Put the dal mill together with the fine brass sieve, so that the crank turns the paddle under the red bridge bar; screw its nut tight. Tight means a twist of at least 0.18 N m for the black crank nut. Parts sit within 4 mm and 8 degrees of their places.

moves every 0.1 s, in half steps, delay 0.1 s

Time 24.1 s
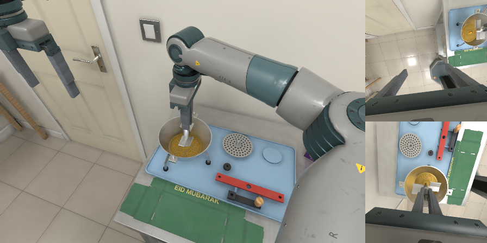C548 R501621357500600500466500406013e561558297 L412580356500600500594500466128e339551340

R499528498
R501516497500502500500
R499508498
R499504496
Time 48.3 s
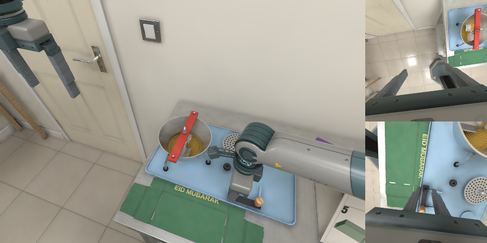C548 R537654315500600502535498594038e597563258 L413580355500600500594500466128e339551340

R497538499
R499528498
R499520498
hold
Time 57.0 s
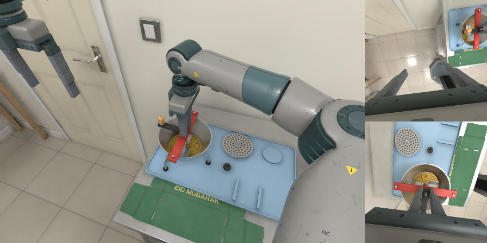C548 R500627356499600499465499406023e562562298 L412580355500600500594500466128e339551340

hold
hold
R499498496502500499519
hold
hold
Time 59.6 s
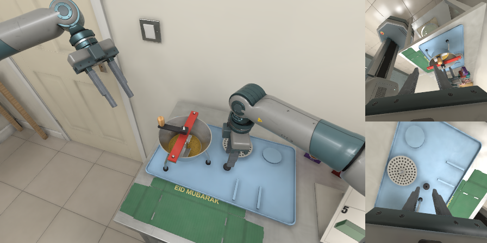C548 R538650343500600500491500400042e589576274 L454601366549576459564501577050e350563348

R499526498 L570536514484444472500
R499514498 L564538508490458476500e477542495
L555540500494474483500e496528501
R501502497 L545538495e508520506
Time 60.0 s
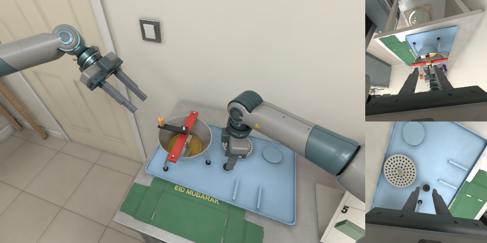C548 R538654343500600500491500400042e589579274 L465607368570564470539501592050e344571347

L533534491e513522508
L522524490e513518508
L512514492
L506508494
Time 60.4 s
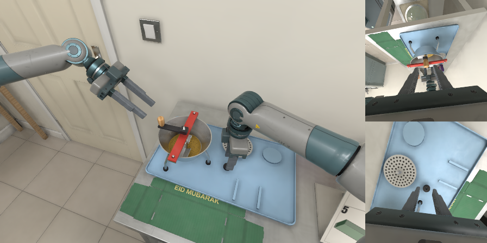C548 R538654343500600500491500400042e589579274 L470613367573562472535500594050e345574347

hold
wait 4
R499498498 L499496496
R497498499
L501496496
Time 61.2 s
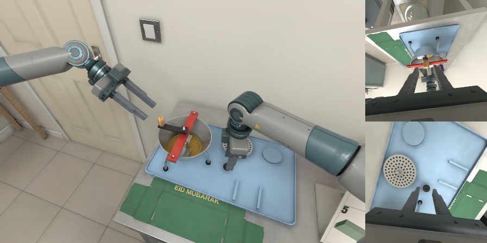C548 R538654343500600500491500400042e589579274 L471614367573562472535500594050e345575348

L501496496
hold
hold
hold
R501514496 L513510494
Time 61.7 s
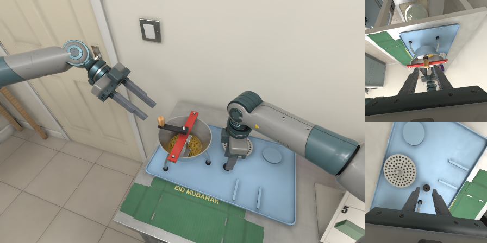C548 R538654343500600500491500400042e589579274 L471613367573562472535500594050e345575348

R501530496499502498500 L526524489500498500500
R502542493 L539536484
R501542496 L543538483
R501534497 L539534484
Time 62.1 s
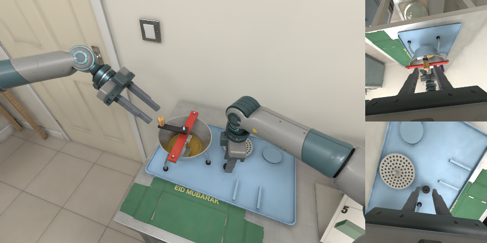C548 R538659342500600500490500401042e589581275 L475617365574562473535500594050e347576349

R499524498 L535528484500500500476
R499512498 L525520487
R499506498 L518514490
hold
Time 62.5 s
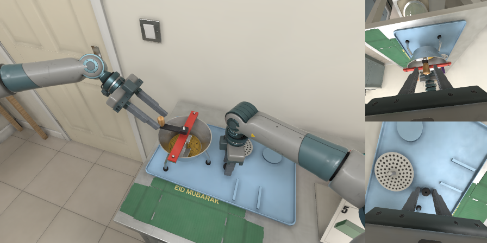C548 R538663342500600500490500401042e589584275 L481622363573562473535500594050e351578351

L505502496
hold
R499498498500500500460
R499498498500500500460
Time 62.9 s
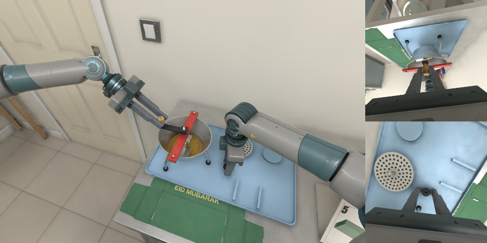C548 R538664342500600500490500401041e589584275 L482623363573562473535500594026e352579351

R499498498500500500472
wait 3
R499478498
R499456498
R497426499
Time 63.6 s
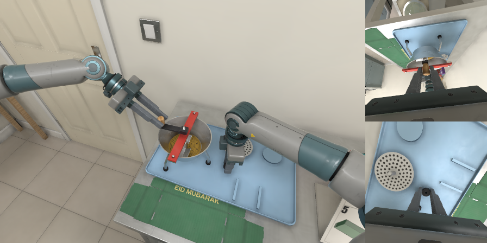C548 R538661342500600500490500401027e589583275 L482623363573562473535500594026e352579351

R493404498 L499498496
R485386501500496500500
R480378505500490500500e484432514
R477388506500472500500e481440517 Le504496501
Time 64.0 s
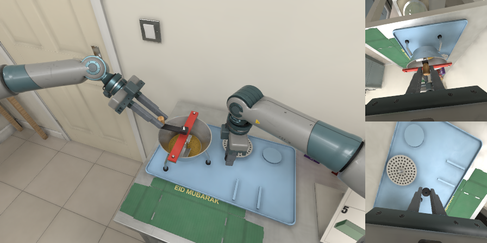C548 R537647343500600500491500400027e589577275 L482623363573562473535500594026e352579351

R475406507500454500500
R473426507500442500500
R471436508500436500500
R467444509499434498500
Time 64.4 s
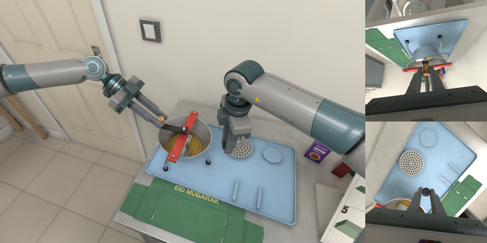C548 R533632344500600501516501401027e586568277 L482623363573562473535500594026e352578351

R465448510499434498500
R460452512500434500500
R456456513500434500500
R452462514500434500500
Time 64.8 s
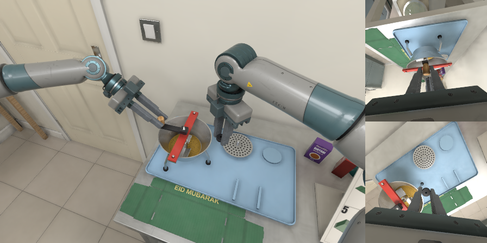C548 R527624346501600500552500414027e582564281 L482623363573562473535500594026e352578351

R449466518500434500500
R445472519500434500500e458484538
R443476520500434500500e456486538
R443478518502432499500e456492538
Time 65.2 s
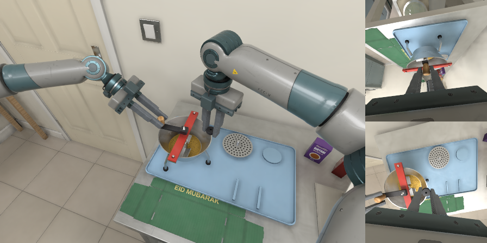C548 R518618349500600500580500440027e576562286 L482623363573562473535500594026e352578351

R443480518502432499500e456498538
R443482518502434499500e454500539
R441484520500436500500e452498538
R440488521500446500500
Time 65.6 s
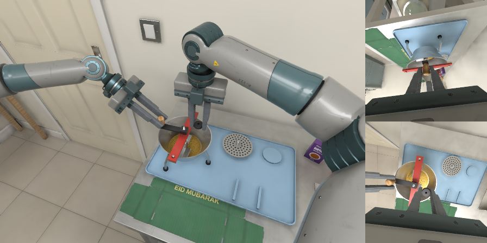C548 R509615353501600501597500475027e569560292 L482623363573562473535500594026e352578351

R441494520500460500500
R456506513
R475518507502490499500
R492520501
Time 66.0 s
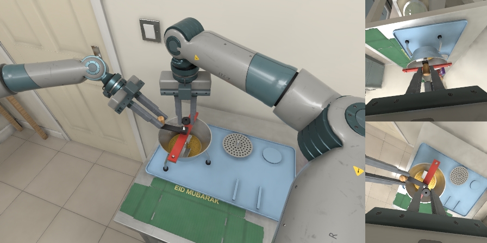C548 R500615356501600500600499496027e561560298 L481623363574562473535500594026e352578351

R499516498501498502500
hold
R501504497
hold
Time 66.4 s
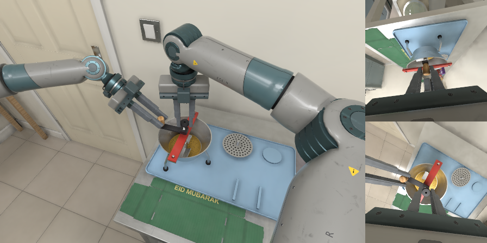C548 R499618356500600501600500497027e561562298 L482623363573562473535500594026e352578351

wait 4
R501500496
R502500495
hold
hold
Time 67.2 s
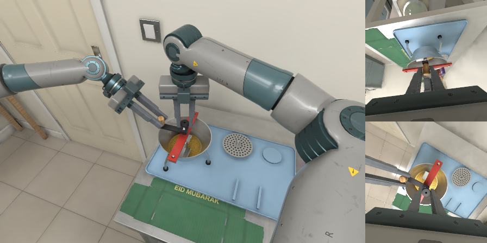C548 R499618356500600501600500497027e561562298 L481623363574562473535500594026e352578351

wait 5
R499498498
R496502501
R494506502499500498500
R496510501
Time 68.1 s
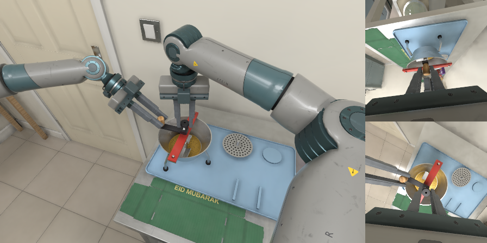C548 R499619356500600501600500497027e561562298 L482623363574562473535500594026e352578351

R499510498
R501512497
R501512497
R501512497
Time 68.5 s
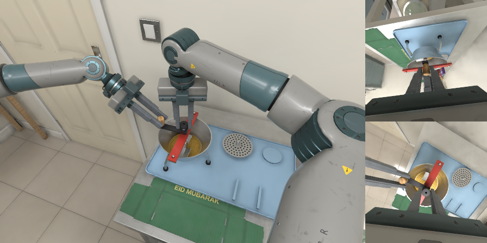C548 R499621357501600500600499497027e560563299 L481623363574562473535500594026e352578351

R501510497
hold
hold
R501502496503544501500
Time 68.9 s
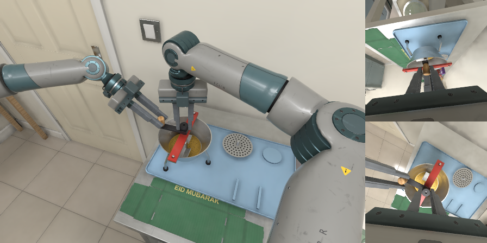C548 R499622357501600500600499497027e560564299 L481623363574562473535500594026e352578351

R501502496503590501500
R501502497503624501500
R499502498501636502500
R499502498501640502500e497486499
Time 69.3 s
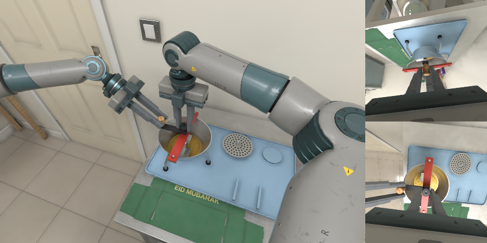C548 R499622357501600501588500452027e561564299 L482623363574562473535500594026e352578351

R499502496501642502500
R499502496503642501500
R499502498503642501500
R499502498503642501500
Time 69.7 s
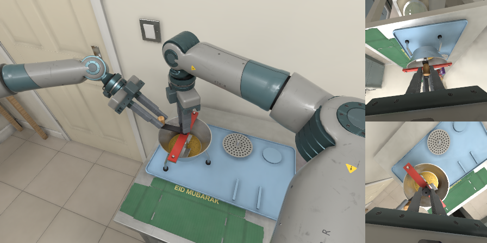C548 R499622357501600500526500403027e560561298 L482623363574562473535500594026e352578351

R499502498503642501500
R499502498503642501500e499484496
R499502498503642501500
R499502498503642501500
